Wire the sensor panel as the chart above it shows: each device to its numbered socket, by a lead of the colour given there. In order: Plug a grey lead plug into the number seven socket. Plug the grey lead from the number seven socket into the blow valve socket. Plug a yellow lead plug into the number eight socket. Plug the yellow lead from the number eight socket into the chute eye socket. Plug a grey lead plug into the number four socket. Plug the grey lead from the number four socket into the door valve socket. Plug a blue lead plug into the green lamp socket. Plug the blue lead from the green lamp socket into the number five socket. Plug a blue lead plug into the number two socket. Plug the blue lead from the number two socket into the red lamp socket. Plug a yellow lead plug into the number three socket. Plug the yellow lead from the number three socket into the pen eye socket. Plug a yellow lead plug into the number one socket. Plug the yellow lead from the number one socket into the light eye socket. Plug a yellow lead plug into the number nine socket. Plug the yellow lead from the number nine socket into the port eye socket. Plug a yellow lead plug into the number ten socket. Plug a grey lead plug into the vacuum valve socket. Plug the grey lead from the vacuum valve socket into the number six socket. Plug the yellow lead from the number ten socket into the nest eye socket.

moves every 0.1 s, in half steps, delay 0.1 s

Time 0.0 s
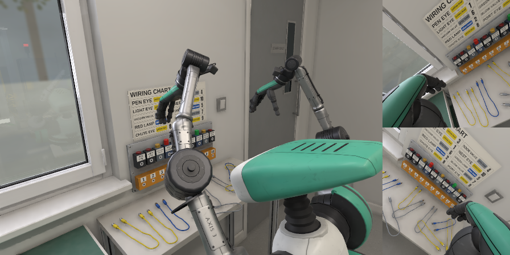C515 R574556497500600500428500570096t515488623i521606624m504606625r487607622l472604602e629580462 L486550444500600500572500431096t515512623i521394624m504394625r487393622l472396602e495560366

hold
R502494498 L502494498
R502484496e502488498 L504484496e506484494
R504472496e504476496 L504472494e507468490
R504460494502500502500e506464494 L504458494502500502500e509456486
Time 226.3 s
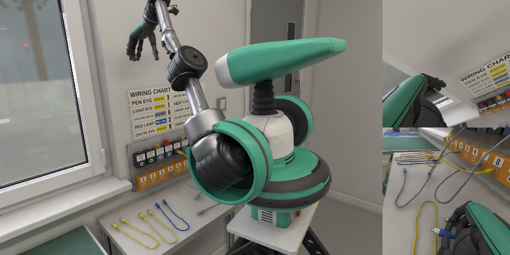C515 R558661555503585447400500494002t517534606i518557608m507545563r490541557l478541551e607568529 L454496495497600502579503439096t515512623i521394624m504394625r487393622l472396602e496506421

R484474437500480500500t501509496i502491495
R485474449500474500500t502511495i502489494r500502499
R486476457498470500500t502512494i502488493
R486476463498470500500t502514493i502487492
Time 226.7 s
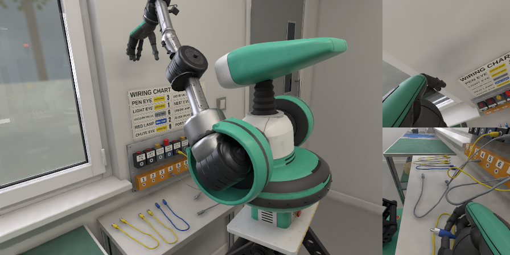C515 R555656543512585449403501478002t517534606i519557608m507545562r490543556l478542551e614564526 L455496495497600502579503439096t515512623i521394624m504394625r487393622l472396602e496506421

R488476467498470500500
R486476469500470500500
R486478471500470500500t501510495i501490494
R487476473500470498500t501506497i500493496
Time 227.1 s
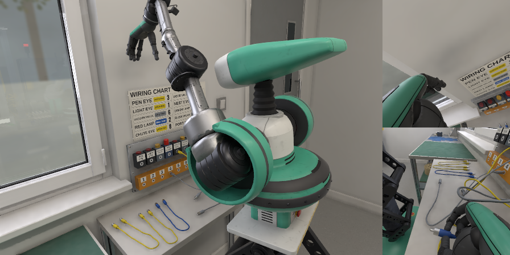C515 R553651536523585453410501457002t517534606i519557608m507545562r490543556l478542551e613563527 L454496495497600502579503439096t515512623i521394624m504394625r487393622l472396602e496506421

R489478475498470498500
R487480477498470500500
R485480479500470500500
R485480479500470500500
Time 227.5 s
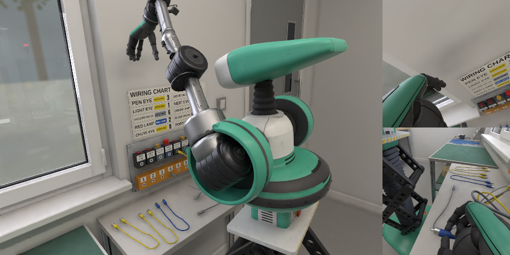C515 R551646531534585459422501438002t517534606i518557608m507545562r490543556l478542551e610563528 L454496495497600502579503439096t515512623i521394624m504394625r487393622l472396602e496506421

R485480479500470500500
R485480481500470500500
R485480483500470500500
R487480483498470500500
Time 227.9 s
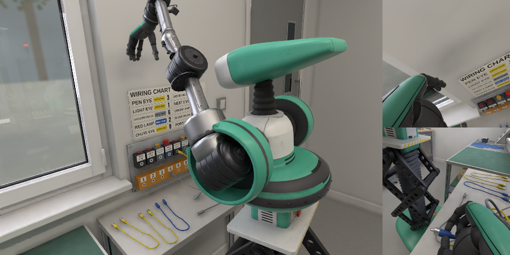C515 R548642527542585468438501422002t517534606i518557608m507545562r490543556l478542551e605562530 L454496495497600502579503439096t515512623i521394624m504394625r487393622l472396602e496506421

R487480483498470498500
R487480483500470498500
R487478483500470500500
R487478483500470500500
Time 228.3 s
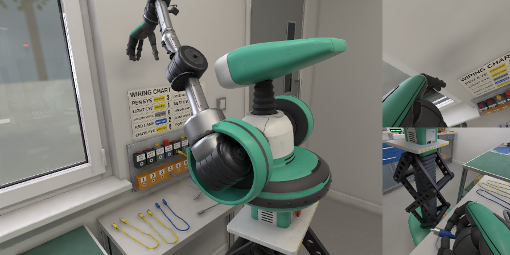C515 R546638524549584478457501410002t517534606i518557608m507545562r490543556l478542551e599562532 L454496495497600502579503439096t515512623i521394624m504394625r487393622l472396602e496506421

R487478483500470500500
R489480483500470500500
R489482485500470500500
R489482485500470500500
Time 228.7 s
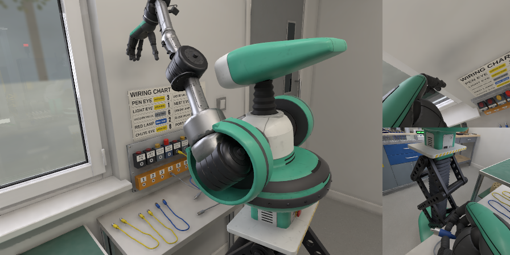C515 R543634521552585489478501402002t517534606i518557608m507545562r490543556l478542551e594560533 L454496495497600502579503439096t515512623i521394624m504394625r487393622l472396602e496506421

R489482485500470500500
R489484487500470500500e468486502
R491486487500470498500e466484502
R491486487500470498500
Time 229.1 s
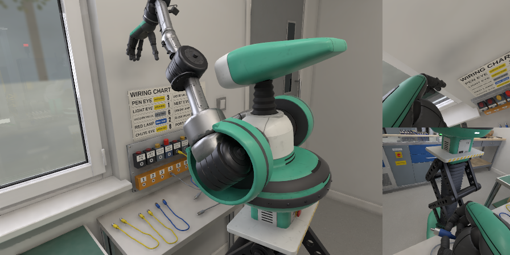C515 R541630519553585501501501400002t518534606i518557608m507545562r490543556l478542551e588559534 L454496495497600502579503439096t515512623i521394624m504394625r487393622l472396602e496506421

R491488485500470500500
R491488485500470500500
R491490487500470500500
R489492485498470500500
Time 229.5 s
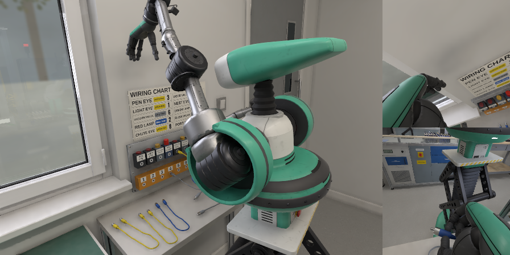C515 R539628516552584513523501403002t518534606i518557608m507545562r490543556l478542551e581557534 L454496495497600502579503439096t515512623i521394624m504394625r487393622l472396602e496506421

R489494485500472500500
R491494487500472500500
R491494489500470500500
R489494489500470500500
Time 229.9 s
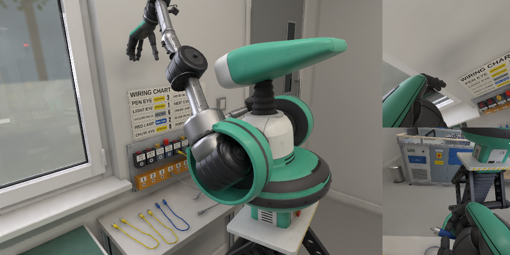C515 R537626514548585524544500410002t518534606i518557608m507545562r490543556l478542551e575556534 L454496495497600502579503439096t515512623i521394624m504394625r487393622l472396602e496506421

R488494491500470500500
R488496493500470500500
R486496493500470500500
R486496491500470498500e468486492
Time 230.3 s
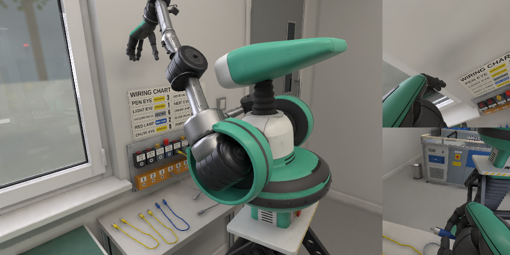C515 R534626513541585534563501422002t518534606i518557608m507545562r490543556l478542551e570556533 L454496495497600502579503439096t515512623i521394624m504394625r487393622l472396602e496506421

R488496493500470500500e468480492
R488494493500470500500e474484493
R486494493500470500500e474486493
R484496495500470500500e471478488
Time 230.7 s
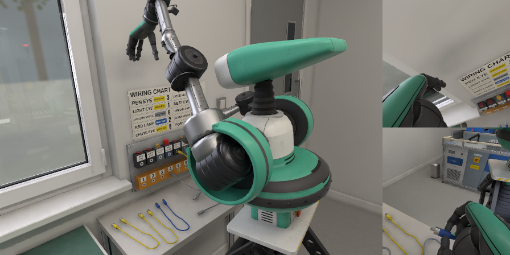C515 R531625512533584542579500439002t518534606i518557608m507545562r490543556l478542551e563553531 L454496495497600502579503439096t515512623i521394624m504394625r487393622l472396602e496506421

R484496497500470500500e471476488
R484496497500470500500e476484491
R486498497500470500500e480492491
R484498497500470500500
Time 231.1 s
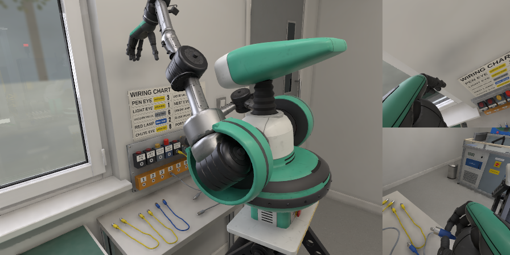C515 R527624511523584549591500458002t518534606i518557608m507545562r490543556l478542551e558549529 L454496495497600502579503439096t515512623i521394624m504394625r487393622l472396602e496506421

R484498497500470500500
R482498495500470500500e480488491
R482498497500472500500e477476485
R482498495500470500500e477472485
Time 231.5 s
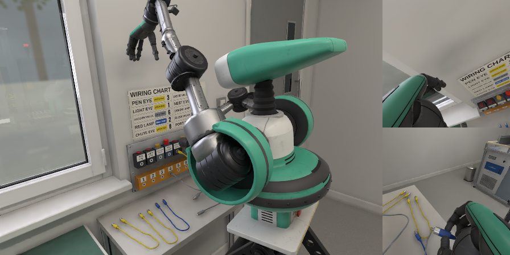C515 R523624511511584552598500479002t518534606i518557608m507545562r490543556l478542551e553547527 L454496495497600502579503439096t515512623i521394624m504394625r487393622l472396602e496506421

R486498495500476502500e485482489
R492498498500488502500
hold
hold
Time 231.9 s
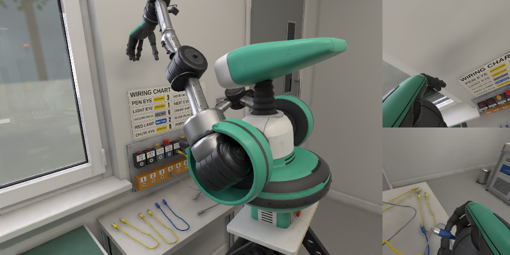C515 R520624511503584553600501493002t518534606i518557608m507545562r490543556l478542551e550543525 L454496495497600502579503439096t515512623i521394624m504394625r487393622l472396602e496506421

hold
R492500500500488500500
R484500501500476502500
R478502501500470502500
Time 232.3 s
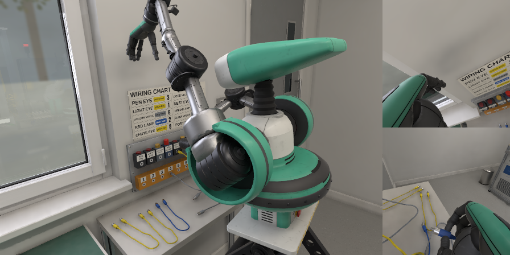C515 R519624511500585553600501499002t518534606i518557608m507545562r490543556l478542551e550543525 L454496495497600502579503439096t515512623i521394624m504394625r487393622l472396602e496506421

R478502501498468502500
R476502503498470502500
R474502505500470504500
R472504504500470504500
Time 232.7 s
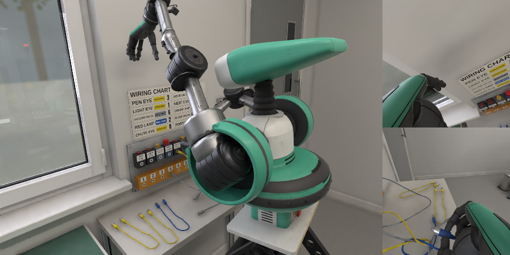C515 R513624511487585551598503521002t518534606i518557608m507545562r490543556l478542551e548542523 L454496495497600502579503439096t515512623i521394624m504394625r487393622l472396602e496506421

R470506506500470502500
R470504506500470502500
R470504506500470504500t500507497
R472504506498472504500
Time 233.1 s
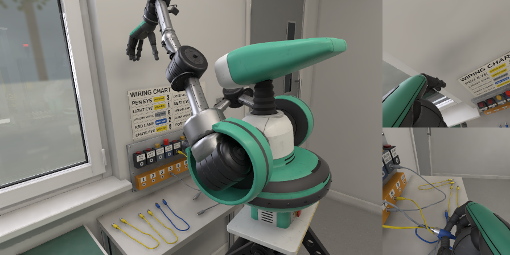C515 R506626513474585546590504543002t518534606i518557608m507545562r490543556l478542551e547541523 L454496495497600502579503439096t515512623i521394624m504394625r487393622l472396602e496506421

R476506505498476502500
R480506505500482502500t501508497i501492496
R482504503500484502500
R484502503500488502500i502492496
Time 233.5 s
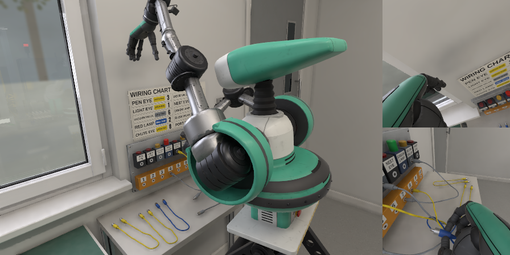C515 R500627514466585541582506557002t517534607i518557608m507545562r490543556l478542551e547540522 L454496495497600502579503439096t515512623i521394624m504394625r487393622l472396602e496506421

R490502501500492502500
hold
R500500500500498500500
hold
